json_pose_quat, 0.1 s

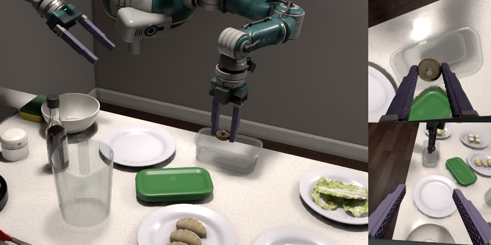R 330 13 228, 0 82 -57, 100 0 0, 80. L 333 337 81, 0 0 -100, 24 97 0, 39. Camera 1274 528 673, -82 -25 -51, -33 94 6
{"right": {"position": [0.330, 0.013, 0.228], "rotation": [0.325, -0.626, -0.629, -0.327], "gripper": 0.080}, "left": {"position": [0.333, 0.337, 0.081], "rotation": [0.001, 0.119, 0.993, 0.000], "gripper": 0.039}}

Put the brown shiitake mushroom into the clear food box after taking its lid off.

{"left": {"position": [0.331, 0.344, 0.082], "rotation": [0.001, 0.102, 0.995, 0.000], "gripper": 0.038}}
